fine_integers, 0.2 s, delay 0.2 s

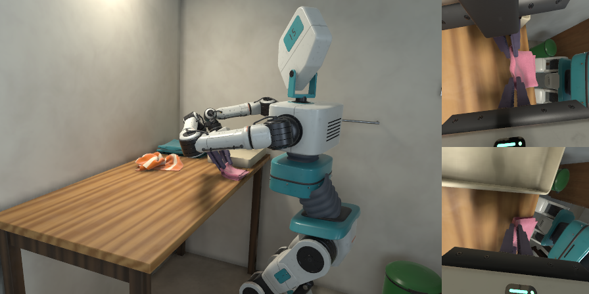R 436 -75 844, -53 9 -84, -84 -19 51, 10. L 421 5 846, -44 -34 -83, -84 -18 51, 8. Base. Camera -400 1242 1290, 54 -81 -23, -82 -56 4
43553,-7491,84395,21094,-17923,-7027,988,42054,546,84570,20553,-15456,-2032,773,0,0,0

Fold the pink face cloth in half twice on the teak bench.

45933,-6952,83322,20899,-17809,-7194,672,44423,1081,83444,20401,-15296,-2249,496,4,0,0
